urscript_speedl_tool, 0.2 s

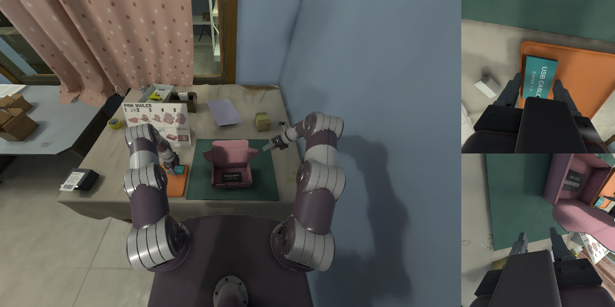R 220 714 544, -53 84 11, -79 -44 -43, 48. L -347 846 484, 0 100 0, -6 0 -100, 66. Base. Head 0 54. Camera 1624, 0 82 58, 100 0 0

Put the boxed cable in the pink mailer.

speedl(in_tool([0.000, 0.000, 0.000, 0.00, 0.00, 0.00]), a=5) # right
rq_move(126) # right
speedl(in_tool([0.001, 0.024, 0.000, 0.00, 0.00, 0.00]), a=5) # left
rq_move(75) # left
set_base([0.000, 0.000, 0.00])
set_head([0.00, 0.00])
